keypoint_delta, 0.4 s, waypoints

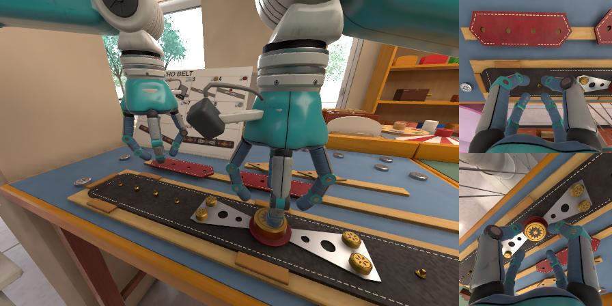R 56 127 160, 0 100 -1, 23 1 97, 56, tips 0 -34 123, 34 0 123, 0 35 123, -35 0 123. L -133 111 271, 0 100 0, 92 0 40, 30, tips 0 22 123, 22 0 123, 0 -22 123, -22 0 124. Base. Camera 1059, 0 38 92, 100 0 0

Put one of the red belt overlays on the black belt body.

R500499500496500482504500517t500486503i521500503m500514503r480500503 L500500500504500502496500498t500500500i500500500m500501500r500500500 B500500500
